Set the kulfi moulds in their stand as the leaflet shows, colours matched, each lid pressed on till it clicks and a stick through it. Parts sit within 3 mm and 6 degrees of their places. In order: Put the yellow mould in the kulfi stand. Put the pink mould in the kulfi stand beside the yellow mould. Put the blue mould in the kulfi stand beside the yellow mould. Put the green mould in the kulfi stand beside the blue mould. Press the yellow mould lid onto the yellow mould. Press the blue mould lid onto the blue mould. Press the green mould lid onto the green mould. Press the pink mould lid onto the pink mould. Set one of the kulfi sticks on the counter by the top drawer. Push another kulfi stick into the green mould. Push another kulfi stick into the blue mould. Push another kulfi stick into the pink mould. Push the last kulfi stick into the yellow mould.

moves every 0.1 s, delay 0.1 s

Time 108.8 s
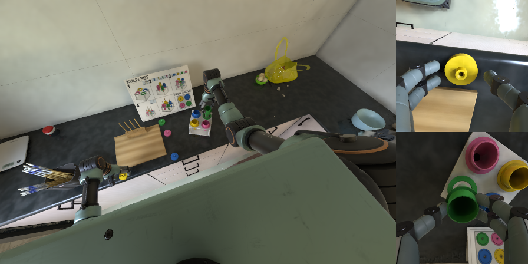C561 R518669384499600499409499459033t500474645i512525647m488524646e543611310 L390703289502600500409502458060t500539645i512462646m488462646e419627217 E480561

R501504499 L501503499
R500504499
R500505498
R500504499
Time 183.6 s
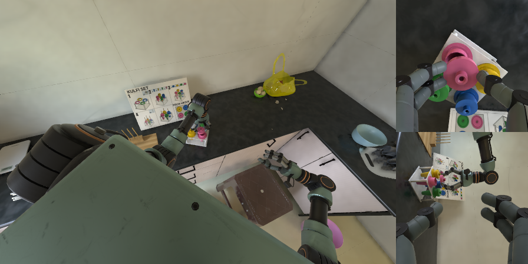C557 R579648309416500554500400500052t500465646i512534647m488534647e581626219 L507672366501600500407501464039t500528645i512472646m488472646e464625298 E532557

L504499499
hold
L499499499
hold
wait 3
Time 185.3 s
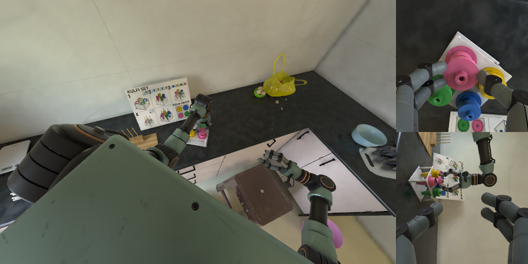C557 R579647309416500554499400500052t500465646i512534647m488534647e581626219 L509675366501600498407500462039t500528645i512472646m488472646e467625299 E532557

L499505500
L500504499499500500500
L500504499
L500504499
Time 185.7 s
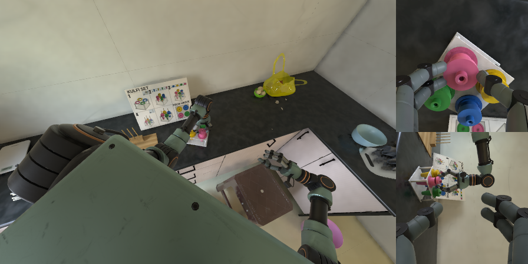C557 R579647309416500554499400500052t500465646i512534647m488534647e581626219 L509677366501600496407499462039t500528645i512472646m488472646e467624300 E532557

L499504499
L499503499
L499502499
L499501499
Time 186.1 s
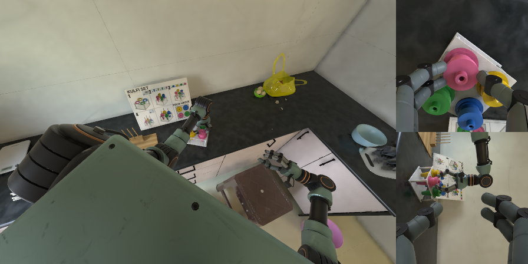C557 R579647309416500554499400500052t500465646i512534647m488534647e581626219 L509679366501600496407499462039t500528645i512472646m488472646e467624300 E532557

L499501499
hold
L500500499
L500500499
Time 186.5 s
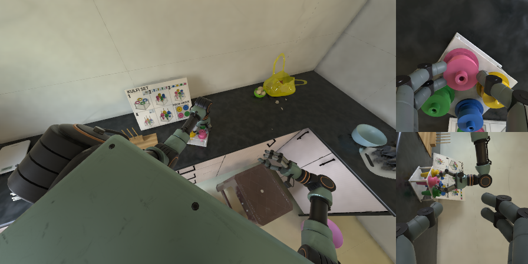C557 R579647309416500554499400500052t500465646i512534647m488534647e581626219 L509680366501600496407499462039t500528645i512472646m488472646e467624300 E532557

L499500499
L499500499
L499501499
hold
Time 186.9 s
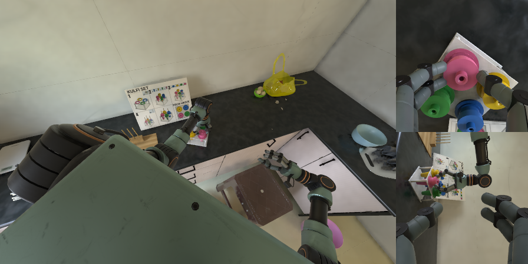C557 R579647309416500554499400500052t500465646i512534647m488534647e581626219 L509680366501600496407499462039t500528645i512472646m488472646e467624300 E532557

L499501500
hold
L499500500
L500500499
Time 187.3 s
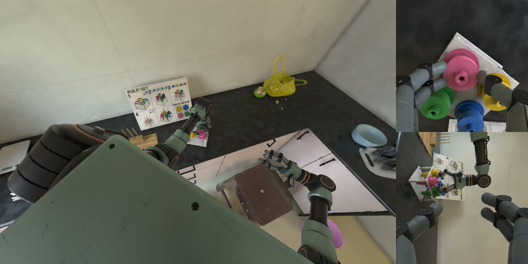C557 R579647309416500554499400500052t500465646i512534647m488534647e581626219 L509681367501600496407499462039t500528645i512472646m488472646e467624300 E532557

L500501499
hold
L499502499
hold
L499502499
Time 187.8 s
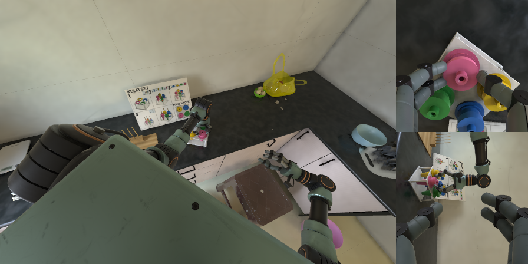C557 R579647309416500554499400500052t500465646i512534647m488534647e582626219 L509682367501600496407499462039t500528645i512472646m488472646e467624300 E532557

L499503499
hold
L499503499
L499504499
hold
hold
L499500499
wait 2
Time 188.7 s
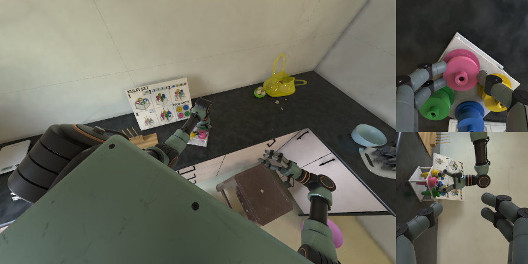C557 R579648309416500554499400500052t500465646i512534647m488534647e582626219 L509682367501600496407499462039t500528645i512472646m488472646e468624300 E532557

L499500499
hold
hold
L499499499
L499498498
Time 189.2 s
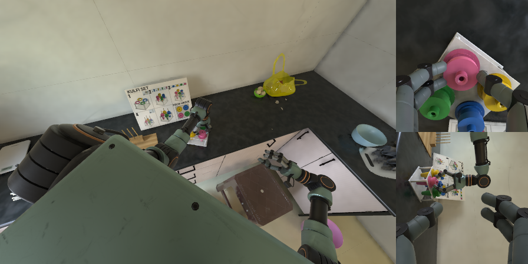C557 R579647309416500554499400500052t500465646i512534647m488534647e581626219 L509682367501600496407499462039t500528645i512472646m488472646e467624300 E532557

L499497499
hold
hold
hold
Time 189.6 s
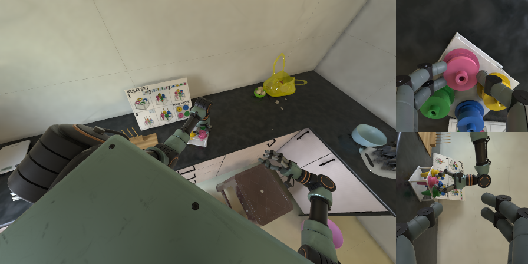C557 R579647309416500554499400500052t500465646i512534647m488534647e581626219 L509681367501600496407499462039t500528645i512472646m488472646e467624300 E532557

hold
L499500499
L499501499
L499501499
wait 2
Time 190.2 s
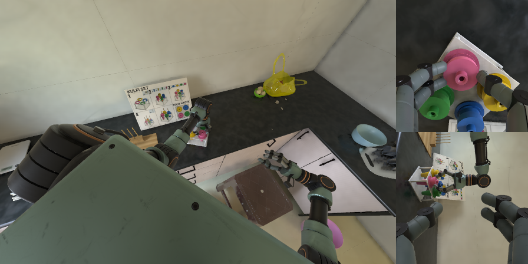C557 R579647309416500554499400500052t500465646i512534647m488534647e581626219 L509681367501600496407499462039t500528645i512472646m488472646e467624300 E532557

Lt500492498i500507498m500507498
Lt500501500i500501500m500501500
Lt500501500i500499500m500499500
Lt500502500i500497500m500497500
Lt500503500i500496500m500496500
Lt500507500i500493500m500492500
Lm500494500
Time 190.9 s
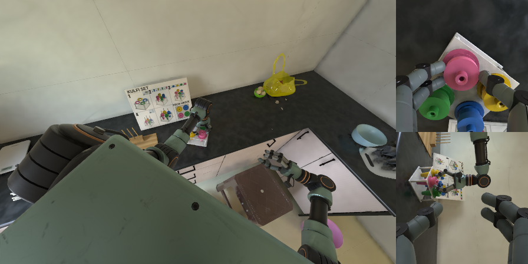C557 R579647309416500554499400500052t500465646i512534647m488534647e582626219 L509682367501600496407499462047t500532645i512468646m488468646e467624300 E532557

hold
hold
hold
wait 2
L500496499
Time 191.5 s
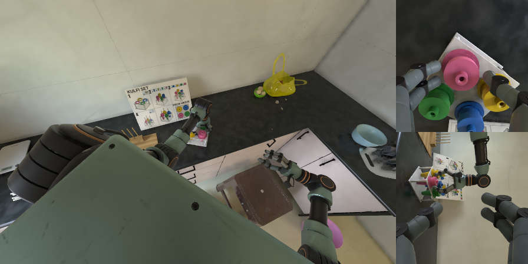C557 R579647309416500554499400500052t500465646i512534647m488534647e581626219 L509682366501600496407499462057t500538645i512464646m488464646e467624300 E532557

L500491499
L499487500
L499485500
L500482499
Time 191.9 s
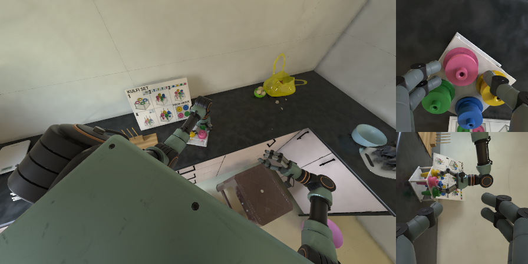C557 R579647309416500554499400500052t500465646i512534647m488534647e581626219 L509677367501600496407500462057t500538645i512464646m488464646e467624300 E532557

L500481499499499499500
L502482502499498495500
L504485504498496492500
L506488506497495488500
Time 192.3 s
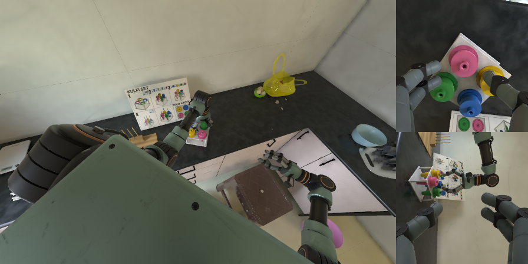C557 R579648309416500554500400500052t500465646i512534647m488534647e581626219 L510670367506600495408504460057t500538645i512464646m488464646e466624302 E532557

L508490507497494486500
L509491508497494485500
L509491507497493484500
L509490506497493484500
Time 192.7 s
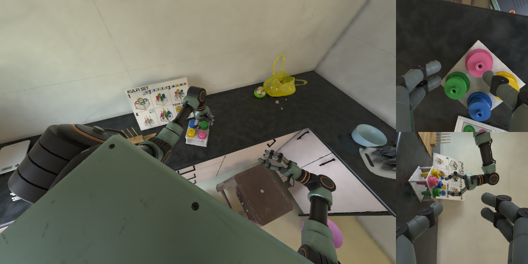C557 R579647309416500554499400500052t500465646i512534647m488534647e582626219 L515666371527596492415520452057t500538645i512464646m488463646e461622306 E532557

L508491506496493485500
L508492506495492486500
L508492507494491487500
L508492506494491487500
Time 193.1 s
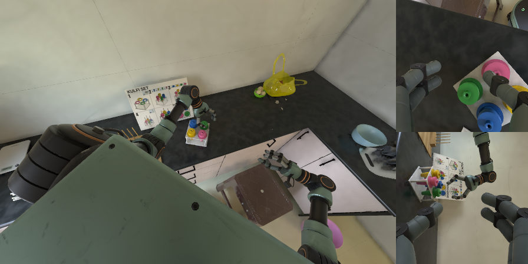C557 R579647309416500554499400500052t500465646i512534647m488534647e582626219 L519662374548587490427534440057t500538645i512464646m488463646e454621309 E532557

L508493506495491486500
L508493506495491486500
L508493505494491487500
L508493505493490488500
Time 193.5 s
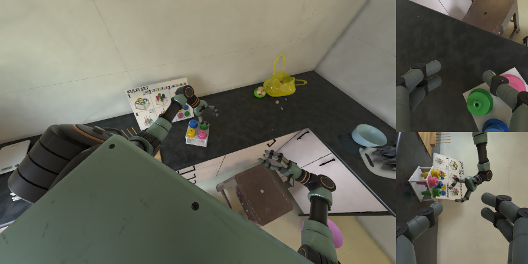C557 R579647309416500554499400500052t500465646i512534647m488534647e582626219 L524658377568573491446541426057t500538645i512464646m488463646e449620311 E532557

L508494505493490488500
L508493505493490488500
L508493505492490488500
L508493505492491488500
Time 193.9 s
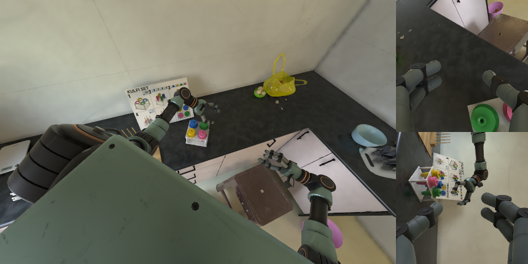C557 R579647309416500554499400500052t500465646i512534647m488534647e582626219 L528656380581559495466539415057t500538645i512464646m488463646e447620311 E532557

L507494505492491489500
L508493505492490489500
L508493504492490489500
L508493503492490489500
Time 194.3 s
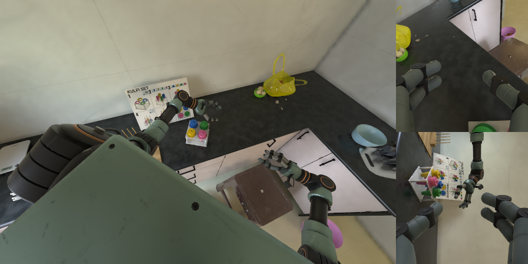C557 R579647309416500554499400500052t500465646i512534647m488534647e582626218 L532653383589546500483533407057t500538645i512464646m488463646e447620310 E532557

L507494504491490490500
L507494504491490490500
L508494504491490490500
L508494504491491491500
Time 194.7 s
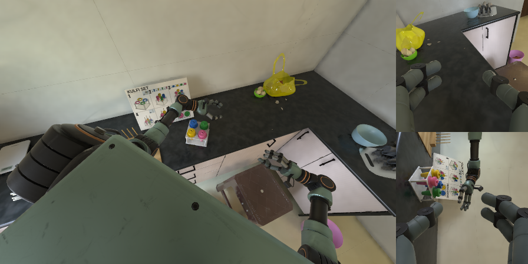C557 R579647309416500554499400500052t500465646i512534647m488534647e582626219 L535650385594532509502521402057t500538645i512464646m488463646e447621308 E532557

L507494503492492492500
L506495502493493492500
L505495502494493493500
L504496502495494495500
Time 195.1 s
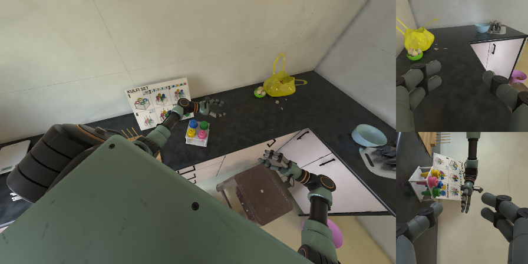C557 R579647309416500554499400500052t500465646i512534647m488534647e582626219 L539648387596522517515508401057t500538645i512464646m488463646e448623306 E532557

L503496501496495495500
L502497500497496496500
L502497500498497497500
L501497500499499499500
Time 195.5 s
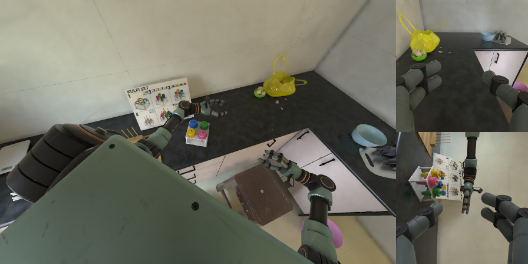C557 R579647309416500554499400500052t500465646i512534647m488534647e582626219 L540647388596517522523500403057t500538645i512464646m488463646e449624304 E532557

hold
L499499499500500500500
hold
B500500501
B498497508
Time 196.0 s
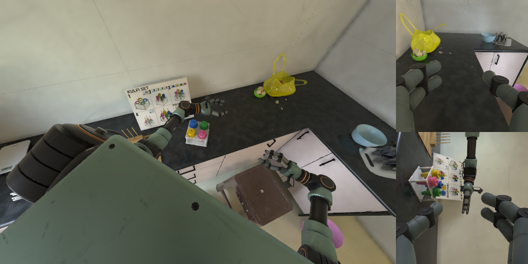C557 R579647309416500554499400500052t500465646i512534647m488534647e582626219 L540647389596516523523499403057t500538645i512464646m488463646e450624304 E532557

B493493520
L500498498 B489488535
B485484548
B482480557
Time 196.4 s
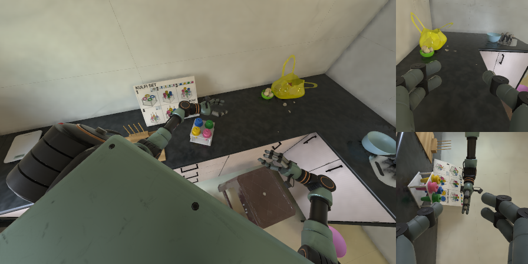C557 R579647308416500554499400500052t500465646i512534647m488534647e581626217 L540647388596516523523499403057t500538645i512464646m488463646e449624303 E532557

B480477565
B479475571
B478474572
B479475571
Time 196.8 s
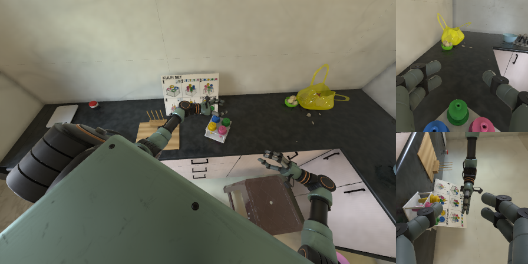C557 R579647309416500554499400500052t500465646i512534647m488534647e582626219 L540647389596516523523499403057t500538645i512464646m488463646e450624304 E532557

B481477566
B483480557
B485483548
B489489534
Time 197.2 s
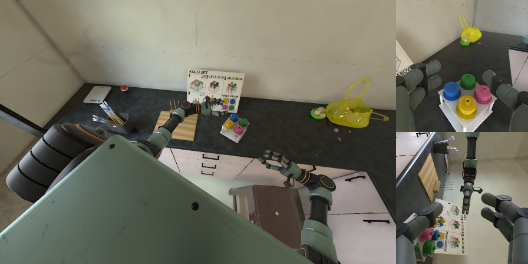C557 R579647309416500554499400500052t500465646i512534647m488534647e582626220 L540646389596516523523499403057t500538645i512464646m488463646e450624305 E532557

B494494521
hold
hold
hold
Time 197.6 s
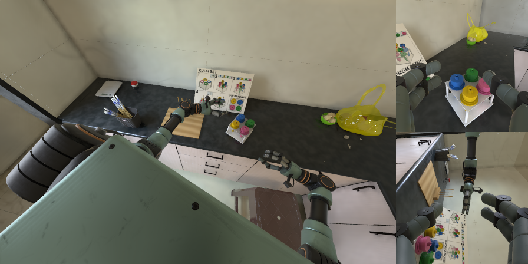C557 R579647309416500554499400500052t500465646i512534647m488534647e582626220 L541646389596516523523499403057t500538645i512464646m488463646e450624305 E532557

hold
hold
hold
hold
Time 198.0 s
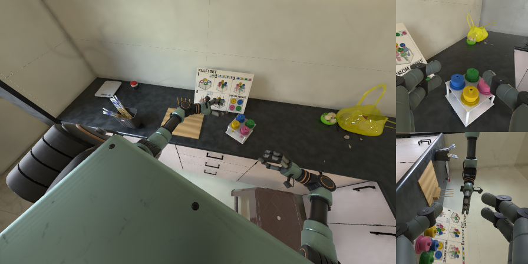C557 R579647309416500554499400500052t500465646i512534647m488534647e582626219 L540646389596516523523499403057t500538645i512464646m488463646e450624304 E532557

R500499500 L500499500
Re501503501 Le501503501
hold
Re500508498 Le499507501
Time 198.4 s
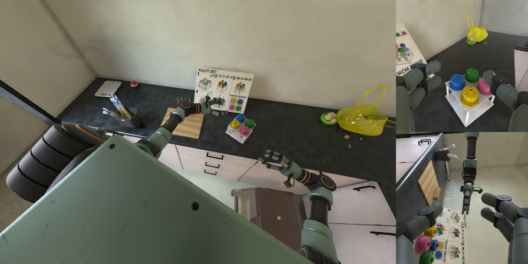C557 R579647309416500554499400500052t500465646i512534647m488534647e582625219 L540646389596516523523499403057t500538645i512464646m488463646e450623304 E532557

R499498498e500510498 L499497498e498509501
Re500511498 Le498510501
Re501511498 Le499510501
Re501512498 Le499512501
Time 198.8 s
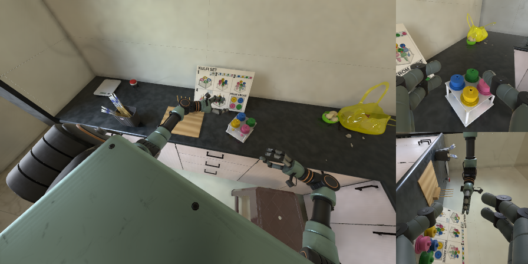C557 R579642309416500554499400500052t500465646i512534647m488534647e582625217 L540641389596516523523499403057t500538645i512464646m488463646e449623304 E532557

Re501513498 Le498513502
Re502515498 Le498514502
Re502516498 Le498515502
Re502517498 Le498516503
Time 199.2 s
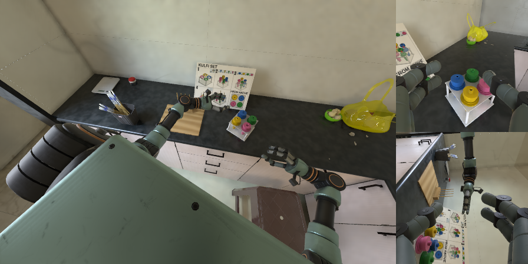C557 R579635309416501554499400500052t500465646i512534647m488534647e582626215 L540634389596517523523499403057t500538645i512464646m488463646e447623305 E532557

Re503517498 Le498516503
Re503518498 Le498517504
Re503519499 Le498518504
Re504519499 Le498518505
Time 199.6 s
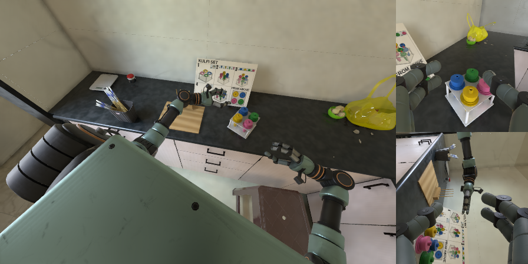C557 R579628309416501554499400500052t500465646i512534647m488534647e583625214 L540627389596517523523499403057t500538645i512464646m488463646e446622305 E532557

Re504519499 Le499517505
Re504518500 Le499517505
Re505518500 Le499517506
R500498499e505518501 L500498499e500517506
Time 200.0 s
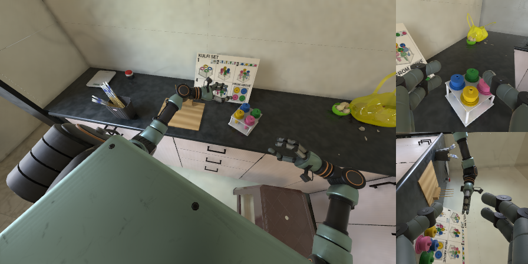C557 R579618309416501554499400500052t500465646i512534647m488534647e585625213 L540617389596517523523499403057t500538645i512464646m488463646e444621308 E532557

Re505518501 Le500516506
Re505518502 Le500516507
Re505518502 Le500516507
R499499499e505517502 Le500516507
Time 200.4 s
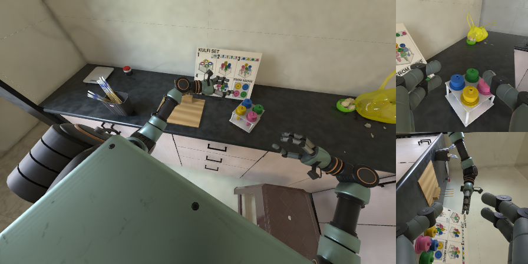C557 R579610309416500554499400500052t500465646i512534647m488534647e587624213 L540609389596517523523499403057t500538645i512464646m488463646e444619310 E532557

Re505518503 Le501516507
Re506517503 Le501515507
Re506517503 Le501516508
Re506517504 Le501515508
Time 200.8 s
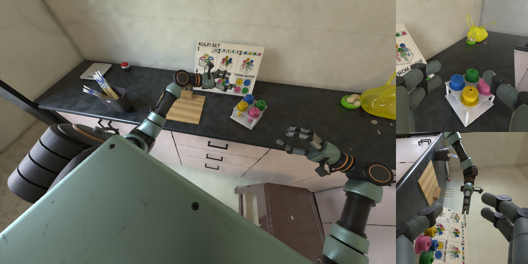C557 R579601309416501554499400500052t500465646i512534647m488534647e589622213 L540600389596517523523499403057t500538645i512464646m488463646e443617313 E532557

Re506516504 Le502515508
Re506516504 Le502514508
Re506516505 Le502514508
Re507516505 Le502515508
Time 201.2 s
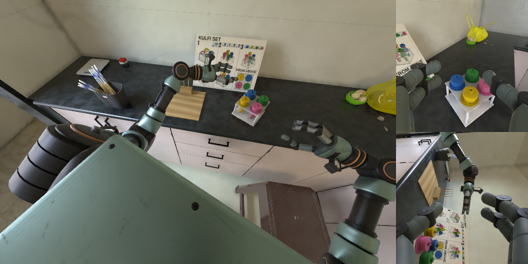C557 R579592309416501554499400500052t500465646i512534647m488534647e592621215 L541591389596516523523499403057t500538645i512464646m488463646e444615316 E532557

R500500499e507516505 Le503515509
Re507516506 Le503514509
Re507515506 Le504514509
Re506513505 Le503512507
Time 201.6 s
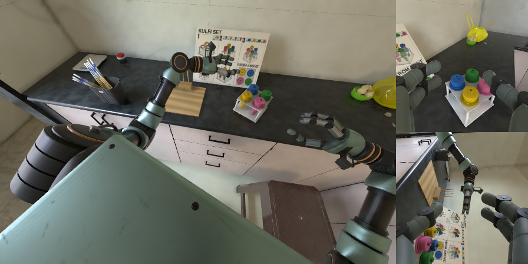C557 R579583309416501554499400500052t500465646i512534647m488534647e595619216 L541582389596516523523499403057t500538645i512464646m488463646e444612320 E532557

Re504510505 L499500499e503509506
Re503509504 Le503508505
Re503508504 Le503507504
Re503507504 Le503506504
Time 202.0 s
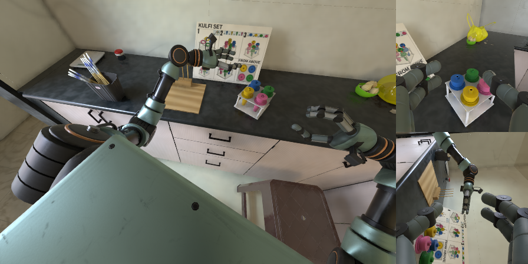C557 R579577309416500554499400500052t500465646i512534647m488534647e597617218 L540576389596517523523499403057t500538645i512464646m488463646e445610322 E532557

hold
R499500498e501505503 Le503504503
R499500498
hold
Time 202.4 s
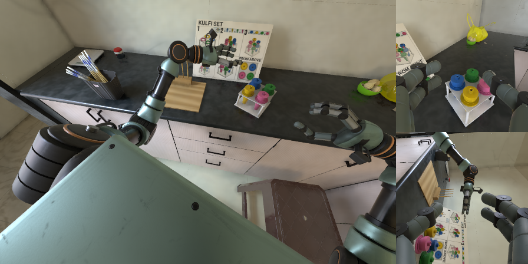C557 R579574309416500554499400500052t500465646i512534647m488534647e598617219 L540573389596516523523499403057t500538645i512464646m488463646e446609324 E532557

hold
hold
L497500501t500498500i500502500m500502500
L493501503t500489500i500511500m500511500
L490501505500499500500t500488500i500512500m500512500
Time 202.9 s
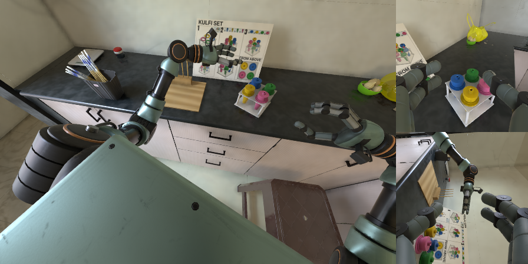C557 R579574309416500554499400500052t500465646i512534647m488534647e599617219 L540573389596517523523499403055t500536645i512465646m488464646e444609324 E532557

L487501506t500488500i500512500m500512500
L484502508500498500500t500492500
L482503510500498500500t500496499i500503499m500503499
L479503512500498500500t500498500i500503500m500502500
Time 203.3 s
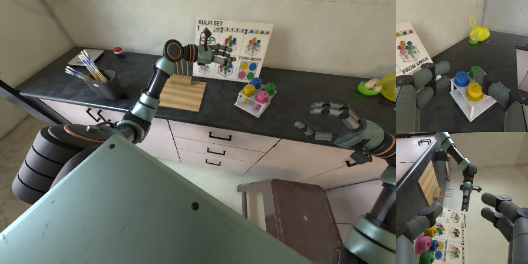C557 R579574309416500554499400500052t500465646i512534647m488534647e599617219 L535574392596517525525499403029t500524645i512477646m488477646e439608325 E532557

L476504513500498500500t500497500i500504500m500504500
L474504515500498499500m500503501
L474504515500497499500t500499500i500501500m500500501
L474503515500497500500t500492498i500506499m500505499
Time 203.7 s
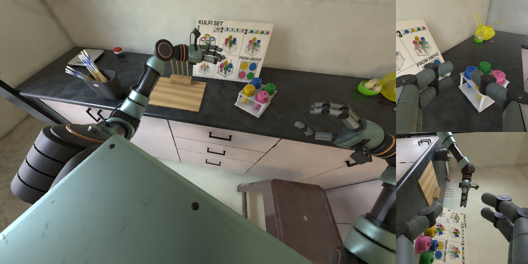C557 R579574309416500554499400500052t500465646i512534647m488534647e599617219 L523576400595516528528499404022t500520645i512481646m488480646e427603325 E532557

L473503516501498500500t500501500i500499500m500501500
L472504516501498500500t500495499i500504499m500505499
L473504516500497500500t500503501i500499500m500500501
L473504516500497500500t500502501
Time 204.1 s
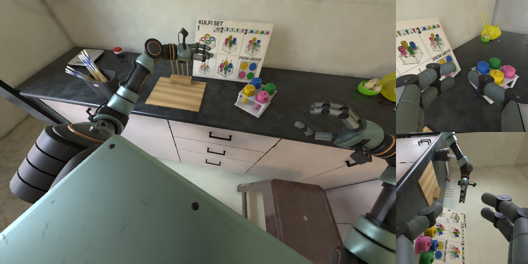C557 R579574309416500554499400500052t500465646i512534647m488534647e599617219 L511578407594516531532500405016t500516644i512483646m488483646e418597325 E532557

L473504516500497500500i500498501
L474503515500497500500i500499501m500499500
L473503516500497500500
L473503515500497500500
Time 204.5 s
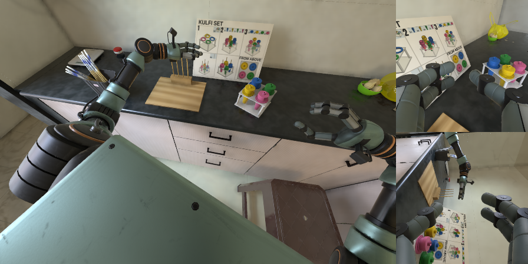C557 R579574309416500554499400500052t500465646i512534647m488534647e599617219 L501580414592516535535499406019t500519645i512482646m488482647e414594325 E532557

L472503514
L471502512500497500500
L470500510500497500500
L469500509501497500500
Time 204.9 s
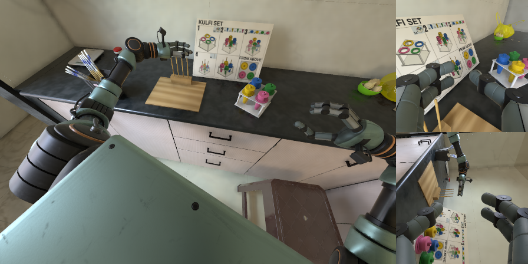C557 R579574309416500554499400500052t500465646i512534647m488534647e599617219 L489582421591516538539499408020t500519645i512482647m488482647e410590325 E532557

L470500509501497500500
L470500510500497500500
L471500510500497500500
L471500509500497500500
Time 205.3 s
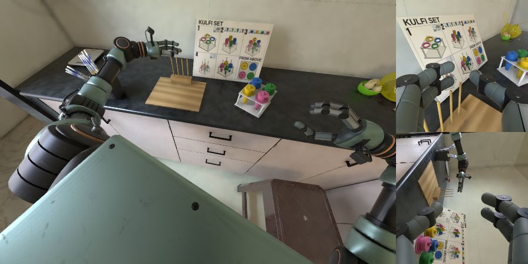C557 R579574309416500554499400500052t500465646i512534647m488534647e599617219 L475582426589516542543499410020t500519645i512482647m488482647e406585324 E532557

L472501508500497500500
L475505507500497500500
L480510505500498500500
L488517501500498500500
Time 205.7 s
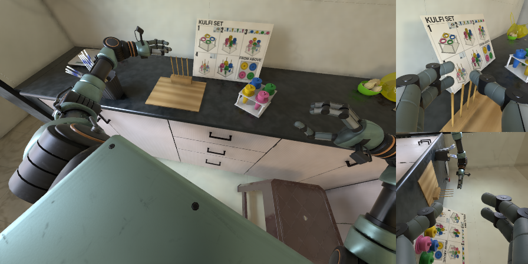C557 R579574309416500554499400500052t500465646i512534647m488534647e599617219 L463584431587516546547499412020t500519645i512482647m488482647e404582325 E532557

L495523499
L498524498
L499521497
L499518497
